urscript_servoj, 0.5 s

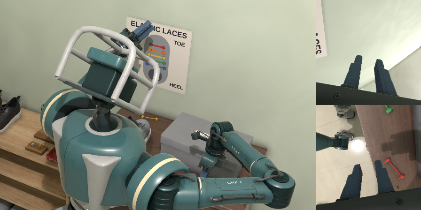R joints 88 40 -93 112 -84 83 -38, 387 -109 100, -12 11 -99, 94 33 -8, 24. L joints 23 49 9 118 38 -11 -85, 513 350 483, 78 -24 59, -62 -12 77, 23. Torso joints 405. Base. Camera -545 -763 1113, 60 59 -54, 73 -68 7
servoj([1.5426, 0.6907, -1.6211, 1.9496, -1.4660, 1.4454, -0.6569]) # right
rq_move(199) # right
servoj([0.3965, 0.8564, 0.1523, 2.0637, 0.6672, -0.1880, -1.4835]) # left
rq_move(201) # left
set_torso([0.405])
set_base([0.000, 0.000, 0.0000])

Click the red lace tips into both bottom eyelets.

servoj([1.5177, 0.7218, -1.6425, 1.9823, -1.5687, 1.3722, -0.2836]) # right
servoj([0.6081, 0.8924, -0.3230, 1.8595, 0.2864, 0.5890, -1.7862]) # left
set_torso([0.404])
